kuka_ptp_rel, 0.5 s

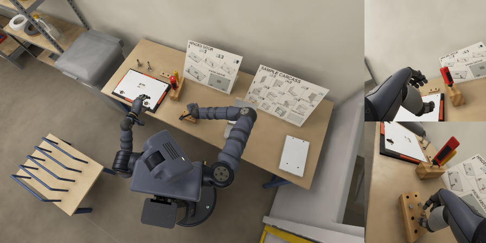R joints 88 23 -118 101 40 -46 79, 531 -10 63, 0 0 -100, 89 46 0, 11, tips 15 29 125, 15 65 126, 7 44 74, -10 40 66, -22 39 60. L joints -5 20 16 137 38 -56 9, 497 260 241, 61 -31 -73, -78 -4 -63, 50, tips 15 -14 124, 21 -79 125, 4 -79 126, -13 -79 122, -28 -81 109. Torso joints 723. Base. Camera -47 -170 1282, 38 16 -91, 15 -98 -11

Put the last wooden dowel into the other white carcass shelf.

R: PTP_REL {A1 -0.29, A2 0.12, A3 -0.03, A4 -0.07, A5 -0.34, A6 0.10, A7 0.04}
R: GRIP(6.2)
R: SET_thumb({thumb_x -0.5, thumb_y 4.9, thumb_z -0.2})
R: SET_index({index_x -0.2, index_y -3.0, index_z 0.1})
L: GRIP(50.3)
